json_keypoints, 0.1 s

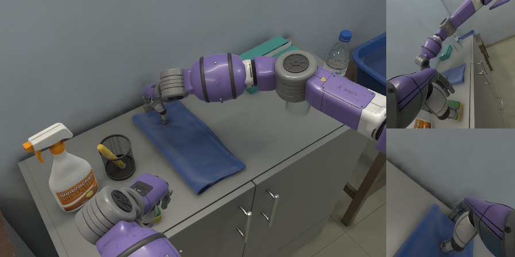R 678 -405 18, -4 -3 -100, 72 -69 0, 55, tips 15 12 124, 21 82 125, 4 82 125, -12 82 121. L 564 -15 160, 5 -8 -100, 21 98 -7, 31, tips 15 -24 124, 24 -70 125, 6 -70 125, -10 -40 66. Camera 392 351 889, 15 -63 -76, -98 -21 -2
{"right": {"points": [682.1, -400.7, 137.6, 650.6, -378.6, 17.8, 704.9, -431.0, 17.6], "thumb": [14.9, 11.6, 124.3], "index": [21.1, 81.9, 125.3], "middle": [4.0, 82.2, 125.3], "ring": [-12.3, 82.2, 121.2]}, "left": {"points": [558.2, -5.2, 279.6, 569.0, 10.3, 158.3, 558.3, -39.8, 161.8], "thumb": [14.9, -23.5, 124.2], "index": [23.7, -69.7, 125.1], "middle": [6.2, -70.1, 124.8], "ring": [-9.9, -40.3, 66.3]}}

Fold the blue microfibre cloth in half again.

{"right": {"points": [680.8, -399.5, 134.5, 653.2, -381.8, 14.6, 700.0, -426.9, 14.8], "thumb": [14.9, 17.4, 124.3], "index": [21.1, 77.3, 125.3], "middle": [4.1, 77.7, 125.3], "ring": [-12.3, 77.6, 121.2]}, "left": {"points": [558.7, -5.7, 279.7, 569.6, 10.2, 158.4, 558.8, -40.4, 161.9], "thumb": [14.9, -23.1, 124.5], "middle": [6.2, -70.0, 124.7], "ring": [-9.9, -40.3, 65.5]}}
